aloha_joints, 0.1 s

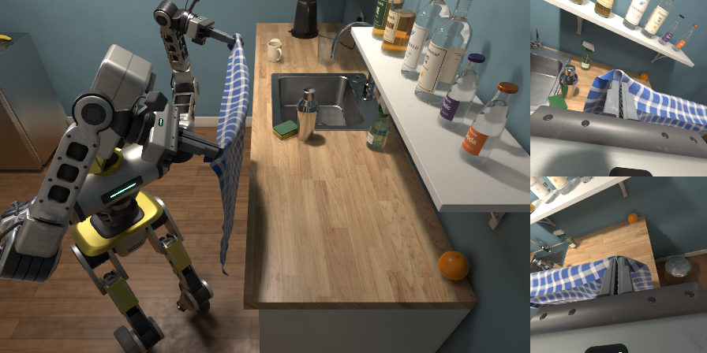R joints 116 7 -46 78 -96 85 36, 416 96 1363, 48 71 -52, 76 -63 -17, 2. L joints 87 138 5 103 110 -105 -152, 31 480 1362, 80 51 -30, 58 -79 20, 2. Torso joints 355. Camera 859 -202 1775, -52 52 -68, 71 71 0
[1.512, 2.411, 0.082, 1.796, 1.923, -1.832, -2.647, 0.02, 2.032, 0.115, -0.808, 1.359, -1.669, 1.485, 0.622, 0.02, 0.355]

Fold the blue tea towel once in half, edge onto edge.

[1.504, 2.411, 0.106, 1.790, 1.911, -1.814, -2.647, 0.00, 2.049, 0.112, -0.802, 1.341, -1.670, 1.484, 0.612, 0.01, 0.356]
